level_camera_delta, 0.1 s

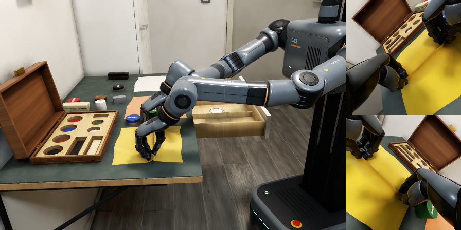R -89 479 952, -2 100 -1, -98 -2 -19, 0, tips 17 39 122, 24 54 124, 6 54 123, -13 50 121. L -87 479 787, -1 100 0, 99 1 -16, 0, tips 17 -40 122, 24 -54 124, 6 -53 124, -13 -49 121. Base. Camera 1296, -2 41 91, 100 4 0

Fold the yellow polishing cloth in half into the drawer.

R508498500t503522491i499485494m500494498r500499500 L508498500t503480491i499515494m500507497r500501500 B500500500
